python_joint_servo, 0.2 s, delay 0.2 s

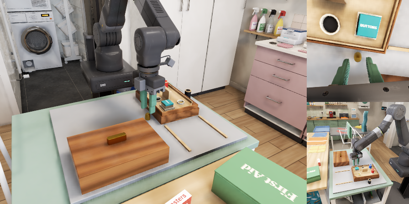R joints -5 46 78 0 55 79, 610 -20 60, 0 0 -100, 96 26 0, 33. Torso joints 455. Base. Camera 1202 -292 435, -79 39 -48, 43 90 2
arm.servo_j([-0.083, 0.806, 1.366, -0.001, 0.967, 1.387])
arm.gripper.move(0.033)
torso.move(0.455)
base.move(0.000, 0.000, 0.000)

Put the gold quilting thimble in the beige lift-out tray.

arm.servo_j([-0.082, 0.846, 1.379, -0.001, 0.913, 1.386])
